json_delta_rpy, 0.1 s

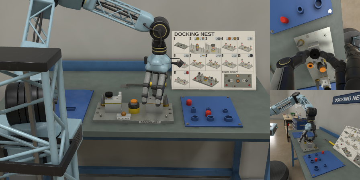R 550 -352 101, 0 -1 -100, -97 25 0, 28, tips 0 -27 176, 30 99 175, 0 24 178, -30 95 176. Base. Camera -911 -462 750, 91 13 -40, 14 -99 -1

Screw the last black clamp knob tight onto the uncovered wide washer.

{"arm": {"position": {"x": 0.0, "y": 0.3, "z": 0.5}, "rotation": {"roll": 0.0, "pitch": 0.0, "yaw": -0.6}, "grip": 0.09, "thumb": {"thumb_x": 0.0, "thumb_y": -4.1, "thumb_z": 1.0}, "middle": {"middle_x": 0.0, "middle_y": 5.5, "middle_z": 1.5}}}
